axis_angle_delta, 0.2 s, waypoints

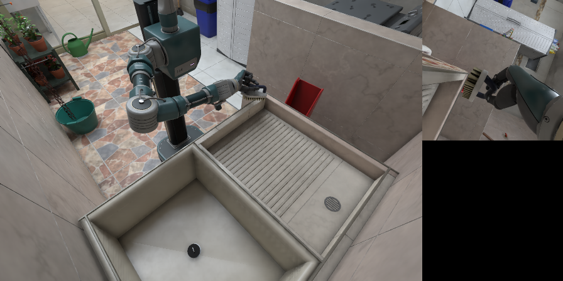R 411 185 361, 54 78 -32, -83 56 -2, 7, tips 15 32 124, 25 55 126, 6 54 125, -10 42 56, -22 42 51. Camera 876 -489 984, -46 40 -79, 66 75 -2

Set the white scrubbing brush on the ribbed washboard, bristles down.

position: 10.3 -3.3 -3.7; rotation: -0.04 -0.09 -1.00 7.3; gripper: 0.0; thumb: 0.2 1.5 -0.4; index: -0.3 -0.9 -0.3; middle: 0.0 -0.6 -0.3; ring: 0.0 0.0 0.0; little: 0.0 0.0 0.0
